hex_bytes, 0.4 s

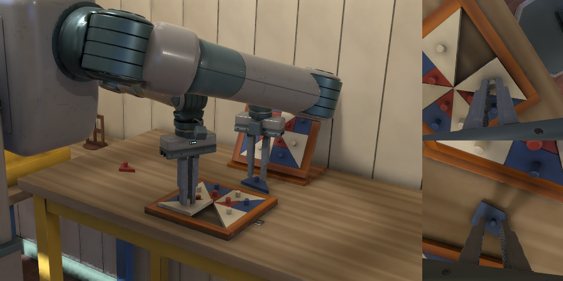R 143 565 1434, 0 100 0, 91 0 -41, 26. L -43 559 1237, 0 100 0, -87 0 -49, 12. Base. Camera 1423, 1 31 95, 100 -3 0

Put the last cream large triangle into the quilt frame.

8027FD856800800800CCF7E381E86B800800800FF0800800800
